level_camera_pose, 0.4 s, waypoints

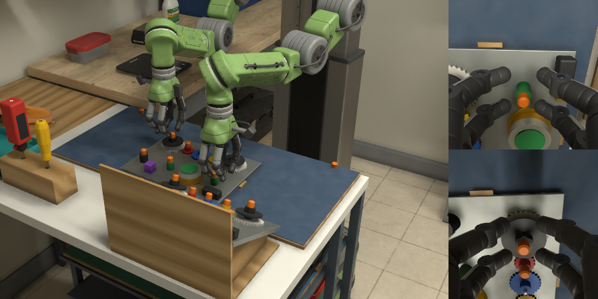R -158 717 1351, 0 100 0, 54 0 84, 24, tips 18 -20 146, 18 20 146, -18 20 147, -18 -20 147. L -14 726 1151, 0 100 0, -53 0 -85, 24, tips 19 20 147, 18 -20 146, -18 -20 146, -18 20 146. Base. Camera 793, 0 50 86, 100 1 0
R460679588500600500554500584024t500500500i500500500m500500500r500500500 L496681538500600500447500415024t500500500i500500500m500500500r500500500 B500500500

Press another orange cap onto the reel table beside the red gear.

R461681587500600500554500584024r500501500 L496683538500600500447500415024t500500499
